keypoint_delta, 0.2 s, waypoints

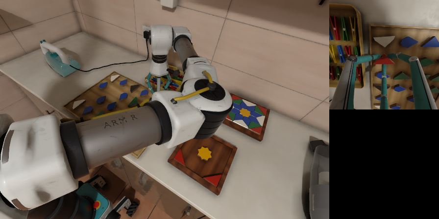R -1 547 549, 0 100 0, -86 1 -51, 26, tips 0 -19 199, 16 9 199, -18 10 199. Base. Camera 598, 4 76 64, 100 -5 0

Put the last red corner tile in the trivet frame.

R573480433483500497515500503t500504499i493496498m507496498 B500500500
